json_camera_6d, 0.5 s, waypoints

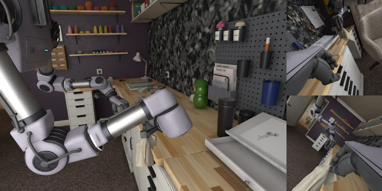R 14 140 657, -12 72 68, -31 -68 66, 0, tips 15 37 125, 21 50 126, 5 50 125, -12 41 59, -27 39 53. L -119 130 939, 16 99 -1, -78 13 62, 19, tips 15 -30 124, 22 -63 125, 5 -64 125, -11 -40 66, -27 -38 60. Base. Camera 495, -4 -97 -26
{"right": {"position": [0.014, 0.140, 0.657], "rotation": [-0.942, 0.132, -0.308, -0.312, -0.683, 0.661], "gripper": 0.000, "thumb": [0.015, 0.037, 0.125], "index": [0.021, 0.050, 0.126], "middle": [0.005, 0.050, 0.125], "ring": [-0.012, 0.041, 0.059], "little": [-0.027, 0.039, 0.053]}, "left": {"position": [-0.119, 0.130, 0.939], "rotation": [-0.610, 0.097, -0.786, -0.775, 0.133, 0.618], "gripper": 0.019, "thumb": [0.015, -0.030, 0.124], "index": [0.022, -0.063, 0.125], "middle": [0.005, -0.064, 0.125], "ring": [-0.011, -0.040, 0.066], "little": [-0.027, -0.038, 0.060]}, "base": [0.000, 0.000, 0.000]}

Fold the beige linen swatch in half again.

{"right": {"position": [0.016, 0.139, 0.657], "rotation": [-0.942, 0.132, -0.309, -0.312, -0.683, 0.661], "gripper": 0.000, "thumb": [0.016, 0.046, 0.123], "index": [0.021, 0.044, 0.123], "middle": [0.005, 0.047, 0.124], "ring": [-0.011, 0.041, 0.059], "little": [-0.027, 0.039, 0.054]}, "left": {"position": [-0.117, 0.130, 0.939], "rotation": [-0.610, 0.097, -0.786, -0.775, 0.133, 0.618], "gripper": 0.019, "thumb": [0.015, -0.029, 0.125], "index": [0.022, -0.064, 0.124], "middle": [0.005, -0.064, 0.126], "ring": [-0.011, -0.040, 0.066], "little": [-0.027, -0.037, 0.059]}, "base": [-0.017, 0.000, -0.001]}
